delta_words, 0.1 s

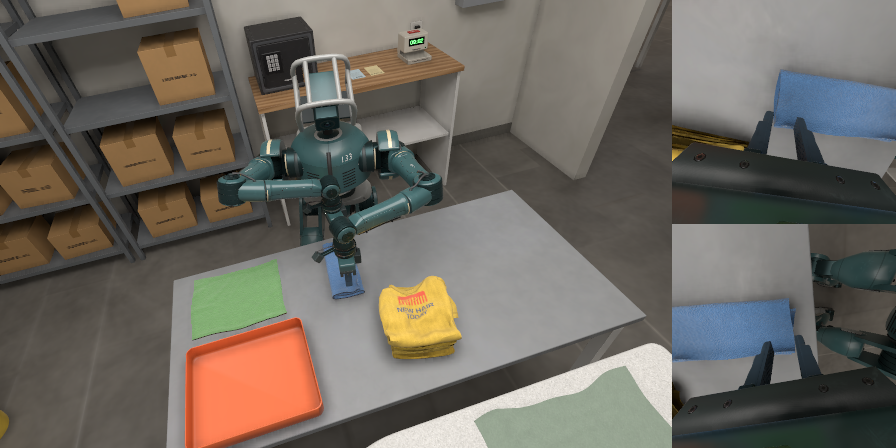R -88 945 977, 0 100 0, -32 0 95, 30. L -48 942 771, 1 100 -1, -9 1 100, 30. Base. Camera 1818, -6 68 73, 100 9 0

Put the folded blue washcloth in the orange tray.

R left 6 down 1 near 1 cw 6 L left 6 down 2 near 2 ccw 6 B500500500
